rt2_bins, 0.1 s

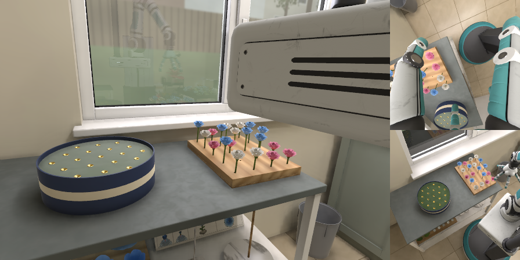R 258 -262 300, 0 0 -100, 0 100 0, 158, tips 0 -90 147, 113 -37 129, 53 73 147, -53 73 147, -113 -37 129. Base. Camera 8 370 347, 76 -59 -28, -61 -79 3

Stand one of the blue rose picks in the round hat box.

0 128 128 122 128 128 128 0 128 128 128 128 128 128 128 128 128 128 128 128 128 128 128 128 128 128
